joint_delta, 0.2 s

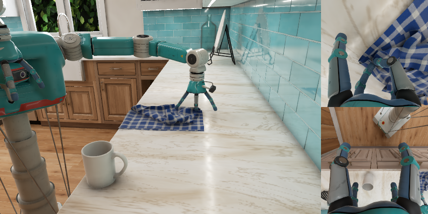R joints 106 28 -69 84 107 -97 -10, 419 1 233, 0 0 -100, 0 100 0, 126, tips 0 -73 123, 72 0 123, 0 72 123, -72 0 123. L joints 53 78 -56 57 -88 84 -55, 465 634 31, 0 0 -100, 70 -71 0, 0, tips 0 6 119, 79 0 121, 0 -6 119, -84 0 118. Torso joints 477. Camera 1141 -23 401, -77 53 -36, 58 81 -3

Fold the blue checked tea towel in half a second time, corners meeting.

R500500500500500500499500 L500515504504507508492500t500485489i498500501m500521484r499500500
